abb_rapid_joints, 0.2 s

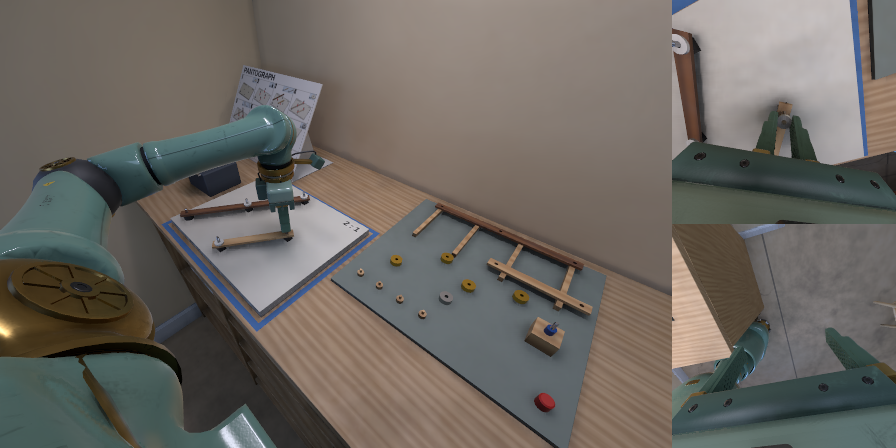R joints 169 83 -133 107 164 -147 83, 381 -469 1098, 0 0 -100, 0 -100 0, 110. L joints 48 79 -33 104 123 -118 26, 432 473 917, 0 0 -100, -56 -83 0, 18. Torso joints 264. Base. Camera 159 59 1309, 56 53 -63, 69 -73 0
T_ROB_R: MoveAbsJ [169.3,83.0,-132.8,106.6,163.9,-147.1,82.9], vmax, fine, tool0;
T_ROB_R: g_MoveTo 110.0;
T_ROB_L: MoveAbsJ [47.9,79.1,-33.3,104.2,122.5,-118.4,26.4], vmax, fine, tool0;
T_ROB_L: g_MoveTo 18.3;
Set_torso [264.2];
Set_base [0.0,0.0,0.0];

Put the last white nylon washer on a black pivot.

T_ROB_L: MoveAbsJ [47.7,78.9,-33.3,104.1,122.3,-118.2,26.3], vmax, fine, tool0;
T_ROB_L: g_MoveTo 0.3;
